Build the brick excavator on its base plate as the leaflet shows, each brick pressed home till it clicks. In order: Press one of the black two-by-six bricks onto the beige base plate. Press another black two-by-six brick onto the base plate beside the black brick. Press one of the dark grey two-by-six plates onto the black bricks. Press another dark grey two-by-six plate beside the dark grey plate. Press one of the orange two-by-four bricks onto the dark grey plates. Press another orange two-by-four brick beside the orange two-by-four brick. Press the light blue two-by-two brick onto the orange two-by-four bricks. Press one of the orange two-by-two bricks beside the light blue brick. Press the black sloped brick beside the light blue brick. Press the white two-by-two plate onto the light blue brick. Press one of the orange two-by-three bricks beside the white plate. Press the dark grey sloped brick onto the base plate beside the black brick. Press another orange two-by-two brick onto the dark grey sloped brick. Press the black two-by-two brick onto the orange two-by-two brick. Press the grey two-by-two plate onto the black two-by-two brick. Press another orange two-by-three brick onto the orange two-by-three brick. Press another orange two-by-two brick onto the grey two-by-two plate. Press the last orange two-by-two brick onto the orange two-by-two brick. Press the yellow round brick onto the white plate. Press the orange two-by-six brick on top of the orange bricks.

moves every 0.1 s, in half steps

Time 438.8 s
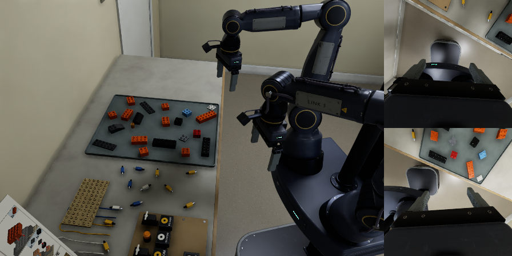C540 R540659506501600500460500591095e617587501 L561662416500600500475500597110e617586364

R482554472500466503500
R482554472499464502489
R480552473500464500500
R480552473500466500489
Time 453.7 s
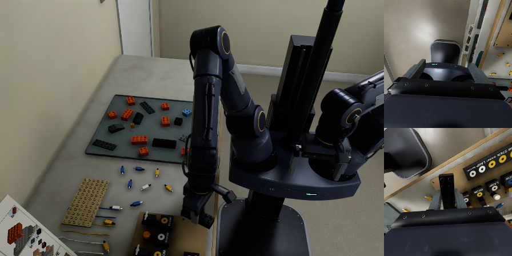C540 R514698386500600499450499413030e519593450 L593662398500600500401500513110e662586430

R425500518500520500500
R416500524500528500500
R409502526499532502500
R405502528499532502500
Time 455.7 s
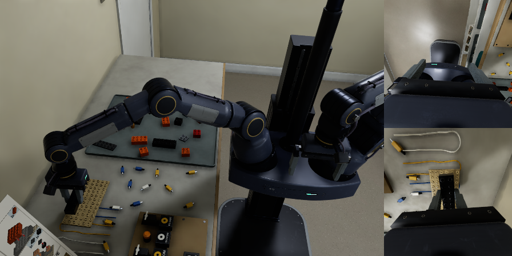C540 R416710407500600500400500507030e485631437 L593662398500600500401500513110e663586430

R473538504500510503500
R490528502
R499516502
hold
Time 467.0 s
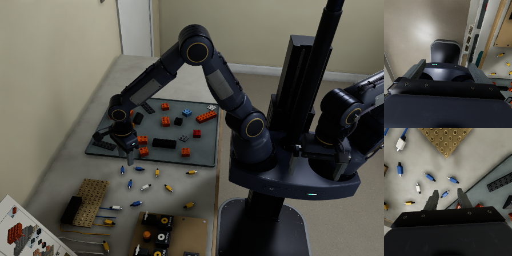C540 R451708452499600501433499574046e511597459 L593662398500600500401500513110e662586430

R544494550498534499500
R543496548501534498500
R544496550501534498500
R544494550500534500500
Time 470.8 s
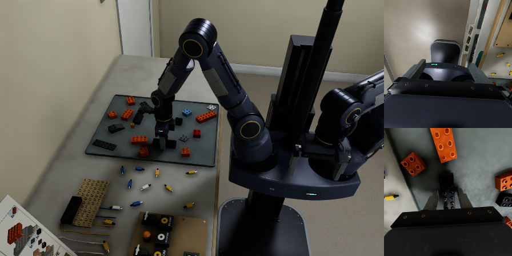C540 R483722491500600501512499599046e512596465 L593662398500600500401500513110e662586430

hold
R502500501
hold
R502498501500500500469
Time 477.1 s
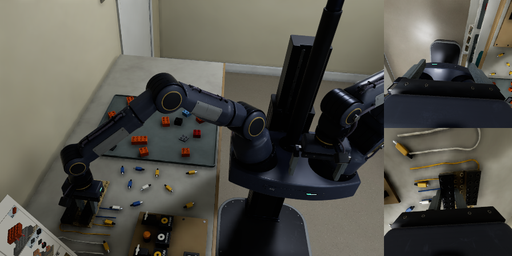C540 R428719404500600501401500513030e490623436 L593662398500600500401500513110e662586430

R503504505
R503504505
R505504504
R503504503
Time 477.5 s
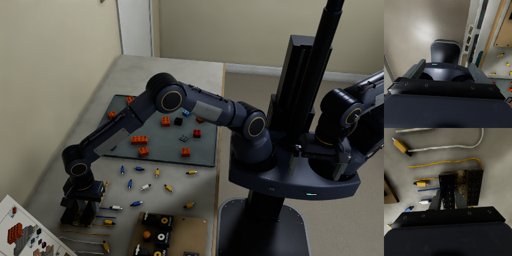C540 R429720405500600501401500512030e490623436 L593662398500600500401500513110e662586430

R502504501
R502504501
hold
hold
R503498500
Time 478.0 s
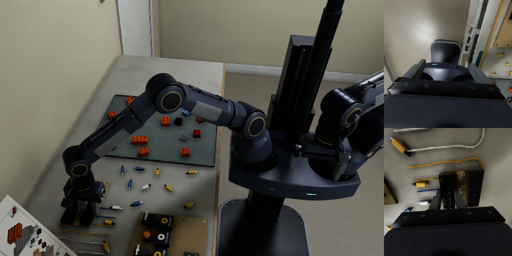C540 R429721405500600500401500512030e490624436 L593662398500600500401500513110e662586430

hold
hold
R503500500
hold
hold
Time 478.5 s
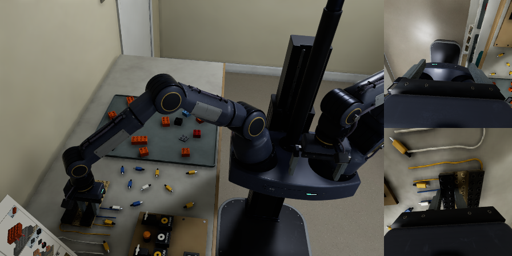C540 R429721405500600500401500512030e490624436 L593662398500600500401500513110e662586430

R502500501
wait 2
R502506501
R502510501
R502516501
R502522501
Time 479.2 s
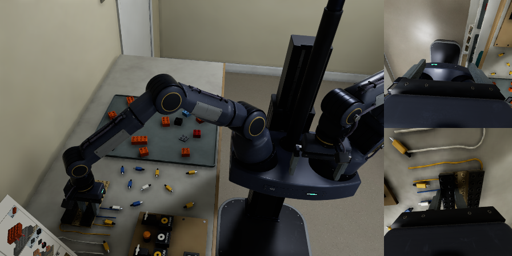C540 R429721405500600500401500512030e489624436 L593662398500600500401500513110e662586430

R502528501
R502532501
R502536501
R502536501
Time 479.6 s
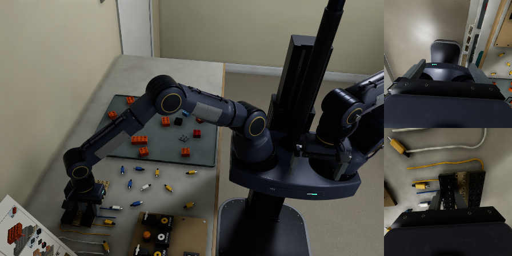C540 R429722404500600500401500512031e489625436 L594662398500600500401500513110e662586430

R502532501
R502536501
R502538501
hold
R502540501
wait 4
R502536501
R502526501
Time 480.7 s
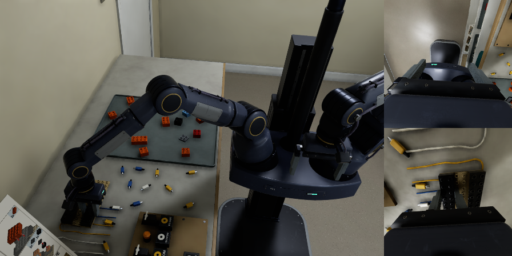C540 R429722404499600500401499512030e489625436 L594662398500600500401500513110e662586430

R502516501
R502510501
R502504501
R502502501
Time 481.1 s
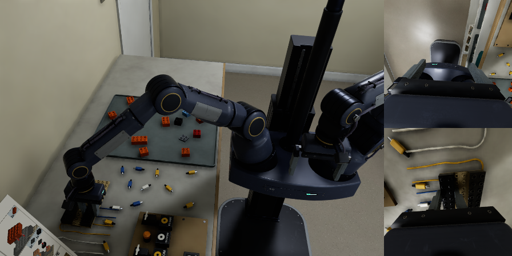C540 R429722404500600500401500512030e489625436 L593662398500600500401500513110e662586430

R502500501
R503498503
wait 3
R502498501
hold
R502498501
hold
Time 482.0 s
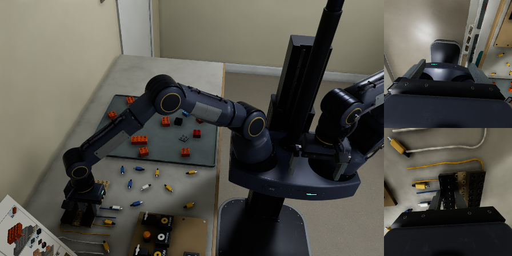C540 R429722404500600500401500512030e489624436 L593662398500600500401500513110e662586430

R502498501500498500515
R502498501500498500513
hold
hold
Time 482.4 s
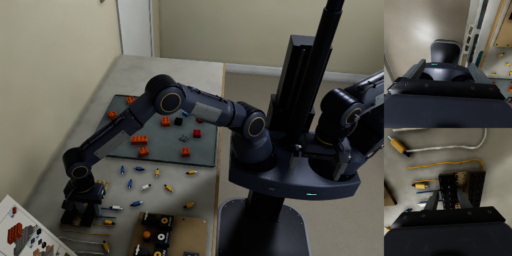C540 R429722404500600500401500511044e489624436 L593662398500600500401500513110e662586430

hold
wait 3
R503496503
R503492503
R502484501
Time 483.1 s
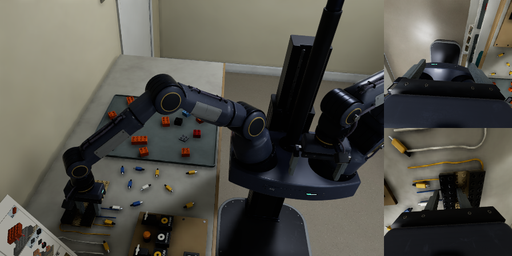C540 R429721405500600500401500511043e489624436 L593662398500600500401500513110e662586430

R502478501
R503472503
R505468504
R502464507
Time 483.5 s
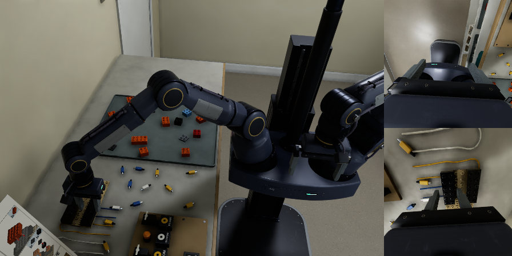C540 R429716405500600500401500511043e491621437 L593662398500600500401500513110e662586430

R503464513
R501474524
R499484536
R498492540
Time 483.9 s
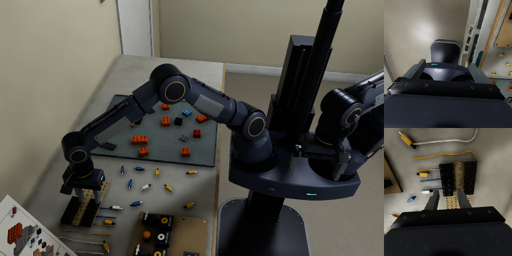C540 R429711410500600500401500512043e492618440 L593662398500600500401500513110e662586430

R498494540
R497498541500502500500
R497498541500504500500
R498496540502510501500
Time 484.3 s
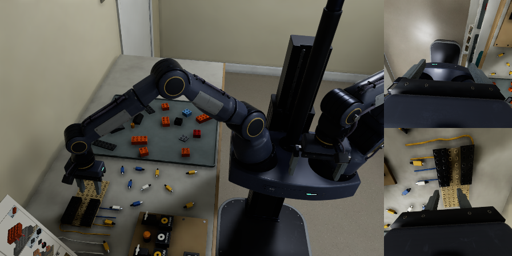C540 R428711419500600501401500514043e492616444 L593662398500600500401500513110e662586430

R500496541500514500500
R500496541500520500500
R498496543500526500500
R498496540500530500500
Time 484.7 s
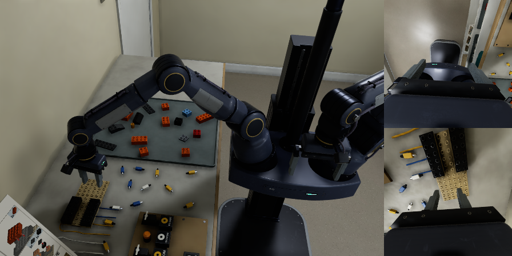C540 R427710427500600501404500530043e493614447 L593662398500600500401500513110e662586430

R497496539500532500500
R498498540500532500500
R499498538499532502500
R499498538500532500500
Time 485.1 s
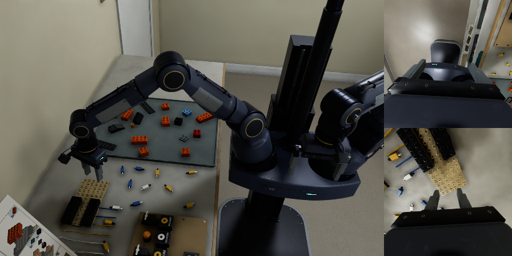C540 R426710435500600500414500552043e493613449 L593662398500600500401500513110e662586430

R498496540500532500500
R498498540500532500500
R500498541502532501500
R500498541500532500500
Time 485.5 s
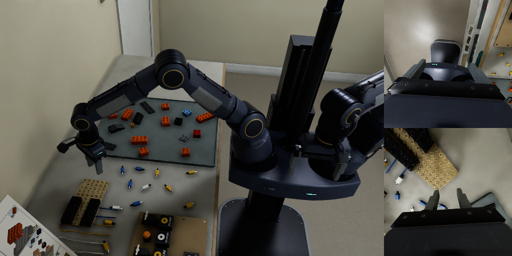C540 R425710443500600501429499571043e493613451 L593662398500600500401500513110e662586430

R498498540500532500500
R497498541500532500500
R498498540500534500500
R498498543500534500500
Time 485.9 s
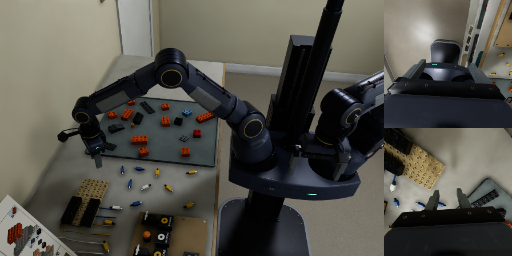C540 R425710452500600501448500586043e493613453 L593662398500600500401500513110e662586430

R498498543499532502500
R498496543499532502500
R500496541500532500500
R498496540502532501500
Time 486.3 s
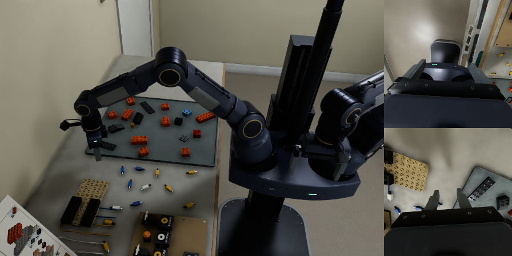C540 R424710460500600500470500595043e492613455 L593662398500600500401500513110e662586430

R498498540500532500500
R498500543500532500500
R500500541500532500500
R498502540500532500500
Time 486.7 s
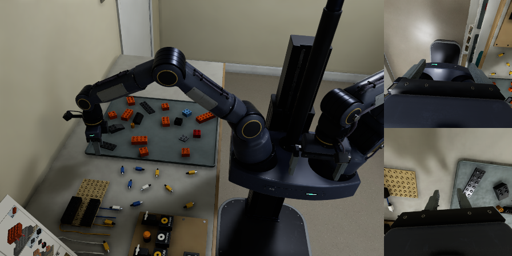C540 R423710469500600501494499600043e491614456 L593662398500600500401500513110e662586430

R498504540500534500500
R498506537500534500500
R499508538500532500500
R501510540500530500500
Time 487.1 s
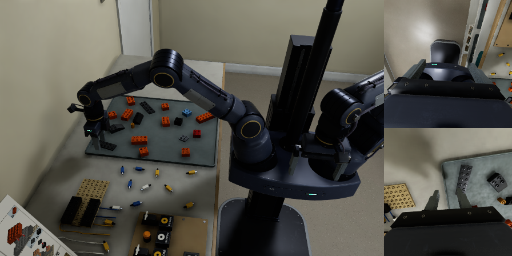C540 R422712477501600501518499598043e489616458 L593662398500600500401500513110e662586430

R500512541502528501500
R499510536500522503500
R499508533499516502500
R500506528500510500500
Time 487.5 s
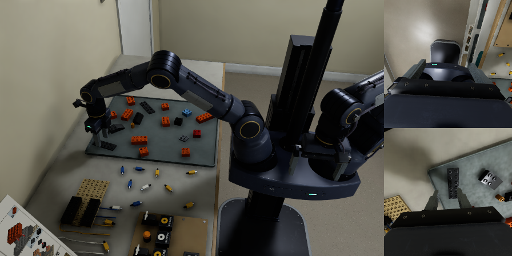C540 R422714484500600500532500595043e487619460 L593662398500600500401500513110e662586430

R501504521500506500500
R500502516
R501500508
R502500504
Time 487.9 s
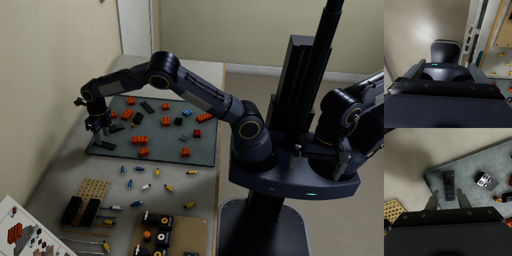C540 R422715487500600500535500594043e486620461 L593662398500600500401500513110e662586430

hold
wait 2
R502500501
R502504501
R500508503
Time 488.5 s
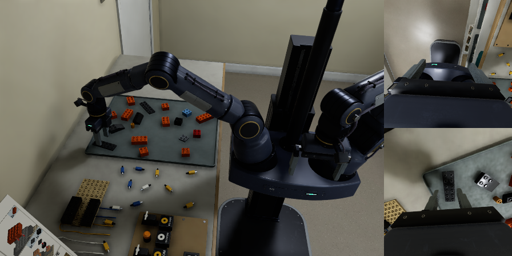C540 R422716487500600500534500594043e486620462 L593662398500600500401500513110e662586430

R502508504
R505508504
R505510504
R503510503
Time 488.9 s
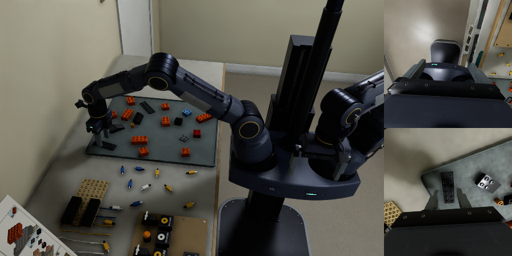C540 R422719488500600500534500594043e485621462 L593662398500600500401500513110e662586430

R502510504
R503510503
R502510501
R502510501
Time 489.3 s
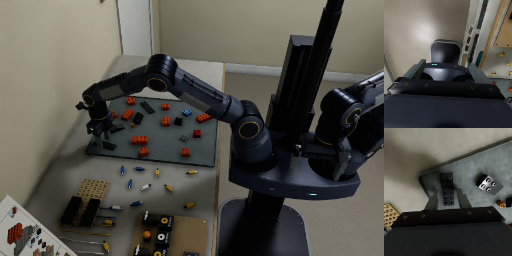C540 R422721488500600500534500594043e485622462 L593662398500600500401500513110e662586430

R502508501
R503508500
R503508500
R503506500
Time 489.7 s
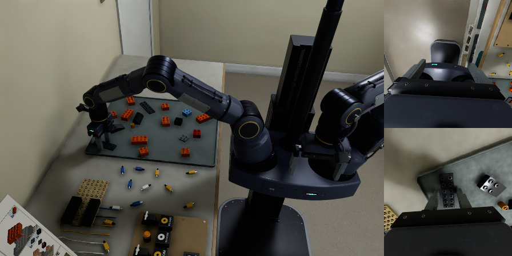C540 R422723488500600500534500594043e484623462 L593662398500600500401500513110e662586430

R502502501
R500502500
R500502500
R502504501
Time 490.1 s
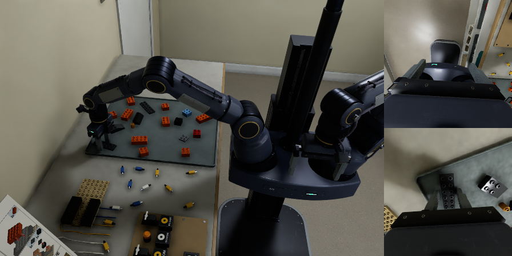C540 R422724488500600500534500594043e484624462 L593662398500600500401500513110e662586430

R502502501
R502498501
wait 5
R502498501500500500460
R502498501500500500460
R502498501500500500460
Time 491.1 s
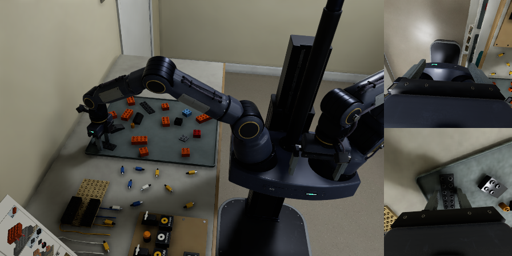C540 R422724488500600500534500594043e484624462 L593662398500600500401500513110e662586430

hold
R502498501500500500463
hold
hold
hold
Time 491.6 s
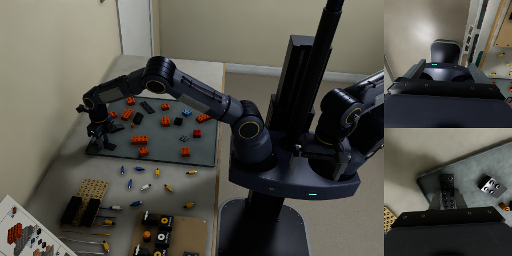C540 R422724488500600500534499594031e483624462 L593662398500600500401500513110e662586430

R503492500
R503482500
R502466501
R501454496
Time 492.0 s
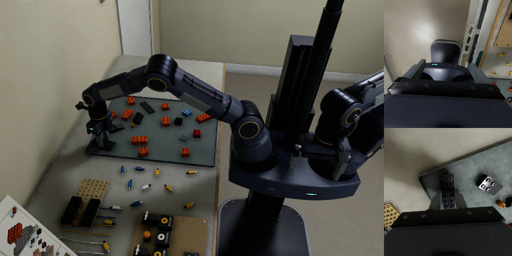C540 R422721488500600500534499594031e485622462 L593662398500600500401500513110e662586430

R501454470500498500500
R500462443500496500500
R501474418500492500500
R501486405500490500500
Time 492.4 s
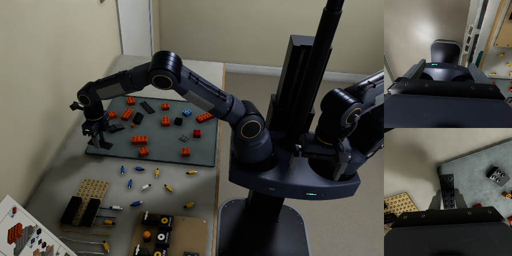C540 R421713475500600500531500595031e488617458 L593662398500600500401500513110e662586430

R499492398500490500500
R499494401500492500500
R499492401498492499500
R499490401498490499500
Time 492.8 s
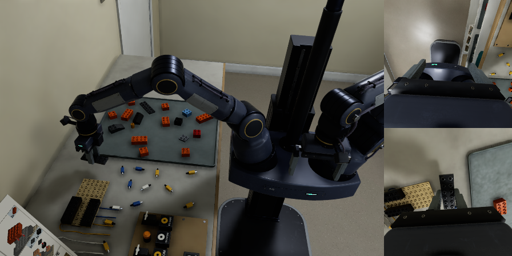C540 R421711453501600500524499597031e490617449 L593662398500600500401500513110e662586430

R500492399500490500500
R500494399500490500500
R500494399499490502500
R499494398499490502500
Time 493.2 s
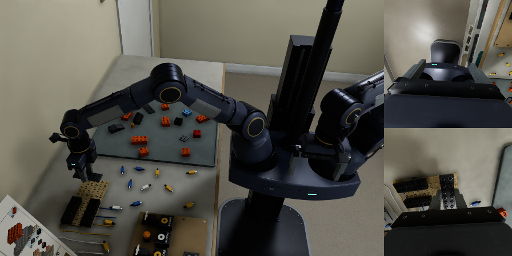C540 R420711431500600501517499599031e491618441 L593662398500600500401500513110e662586430

R499496401500492500500
R498500399500492500500
R497502407
R497504412
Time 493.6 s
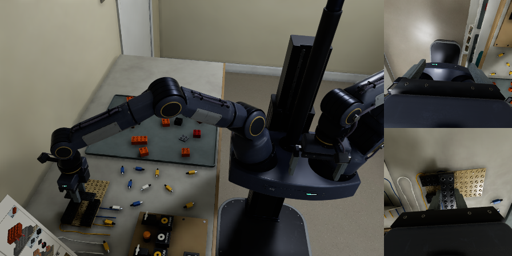C540 R419711410500600501513499599031e491625432 L593662398500600500401500513110e662586430

R499508432
R500512453
R503514474
R502512491
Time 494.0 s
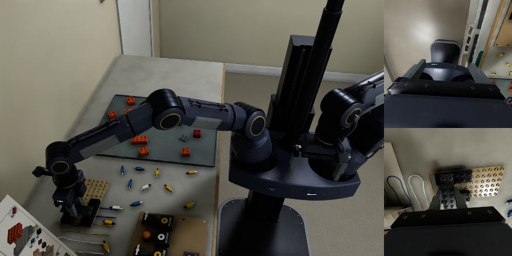C540 R419714402501600501513499599031e490631427 L593662398500600500401500513110e662586430

R502506501
R503502503
R503500503
hold
hold
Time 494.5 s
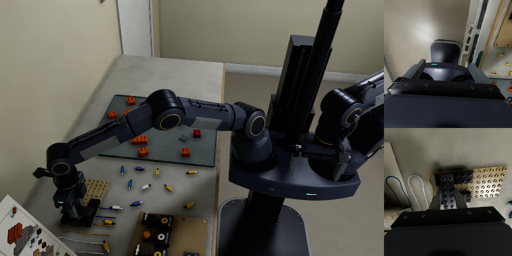C540 R419715402500600501513499599031e490631427 L593662398500600500401500513110e662586430

hold
hold
R503498503
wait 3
R503498503500498500500
R505500504
R505502504498498499500
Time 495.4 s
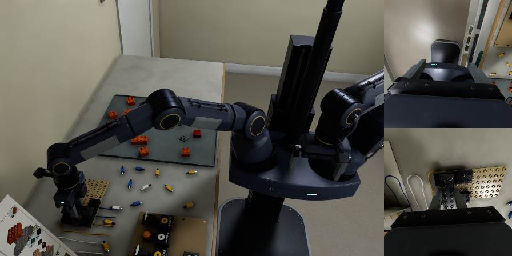C540 R420715402501600501512499599031e490631427 L593662398500600500401500513110e662586430

R503504503
R502504501500498500500
R503504500
R504504501
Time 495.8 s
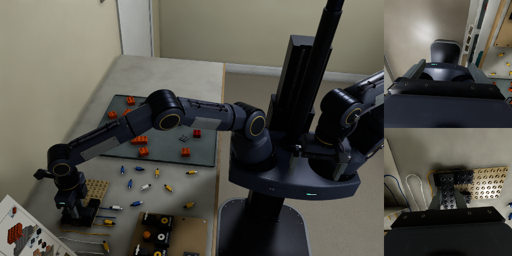C540 R420716402501600500510499599031e489631427 L593662398500600500401500513110e662586430

R503502503
hold
hold
R502498501
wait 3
R502498501
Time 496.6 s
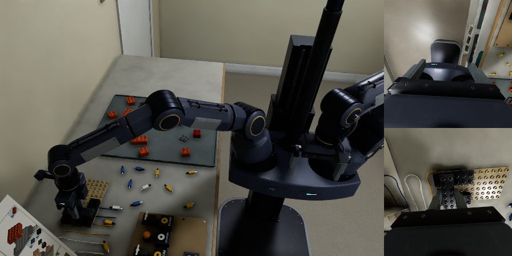C540 R420717402501600501510499599031e489632427 L593662398500600500401500513110e662586430

R501500498
R503502500
R502502501499502502500
hold
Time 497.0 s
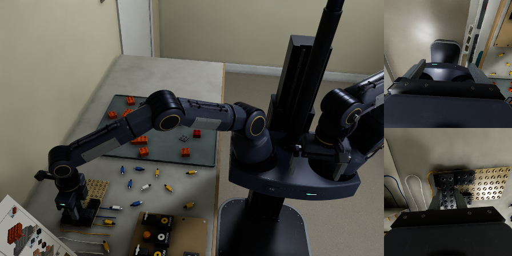C540 R420718402500600500511500599031e489632427 L593662398500600500401500513110e662586430

hold
R503498503
R502498504
hold
R502498501
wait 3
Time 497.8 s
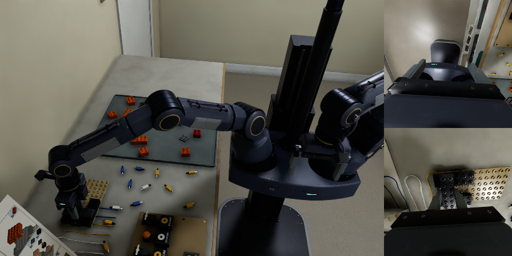C540 R420718402500600500511500599031e489632427 L593662398500600500401500513110e662586430

R502500501
R502504501
R502510501
R502514501
R502520501
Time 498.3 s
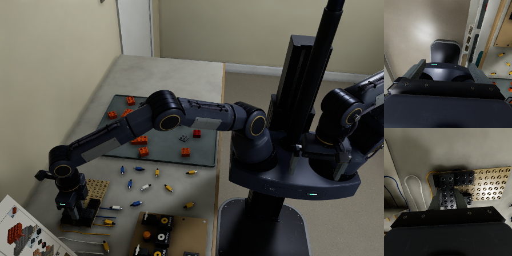C540 R420718402500600500511500599031e489632427 L593662398500600500401500513110e662586430

R502526501
R502528501
R502528501
R502526501
R502530501
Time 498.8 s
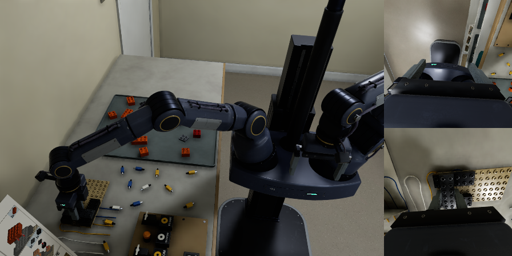C540 R420719402500600500511500599031e489633427 L594662398500600500401500513110e662586430

hold
R502532501
hold
hold
R502530501
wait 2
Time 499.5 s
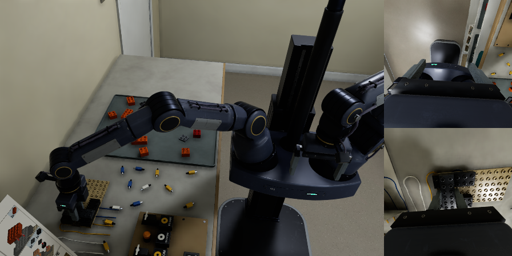C540 R420720402500600500511500599031e489633427 L594662398500600500401500513110e662586430

R504530501
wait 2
R504528501
R504520501
R503512503
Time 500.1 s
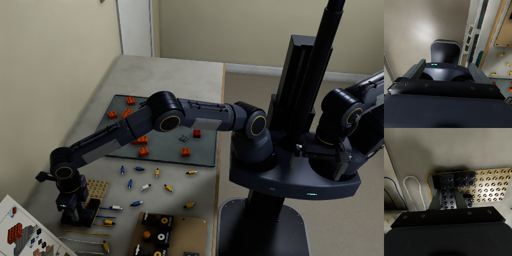C540 R420720402499600500511500599031e489633427 L593662398500600500401500513110e662586430

R504506501
R504502501
R503500500
hold
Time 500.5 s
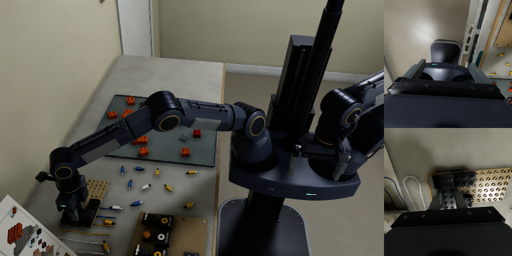C540 R419720402500600500511500599031e489633427 L593662398500600500401500513110e662586430

R503498503
hold
hold
R503498503501500498514
R503498503501500498513
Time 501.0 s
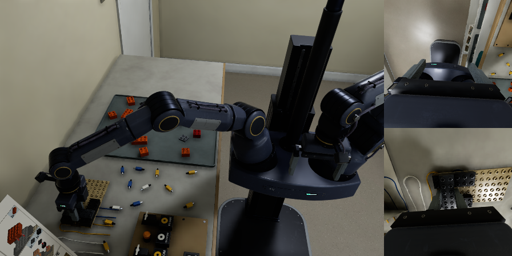C540 R420720402500600500511500599031e489633427 L593662398500600500401500513110e662586430

hold
hold
hold
hold
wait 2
